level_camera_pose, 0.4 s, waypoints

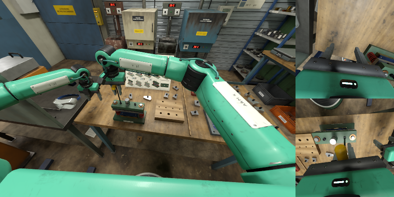R -171 382 415, 0 100 -1, -100 0 2, 19. L -366 495 475, 0 100 0, 100 0 3, 68. Base. Head 3 46. Camera 610, 0 72 70, 100 0 0
R457596354500600499400500502019 L409624369500600500600500503068 B500500500 E500500

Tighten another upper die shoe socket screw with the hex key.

R460582353500600500408500461011
